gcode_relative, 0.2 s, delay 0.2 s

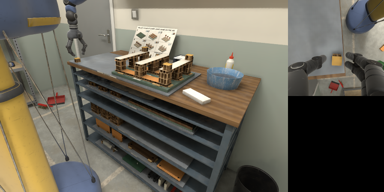R 625 129 969, -1 0 -100, -84 54 1, 56, tips 0 -40 176, 15 38 178, -15 39 178. Base. Camera -487 -734 1267, 85 24 -46, 27 -96 1

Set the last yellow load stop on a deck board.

G91 G1 X2.7 Y7.2 Z-8.2 A0.0 B0.0 C0.0 S55.8
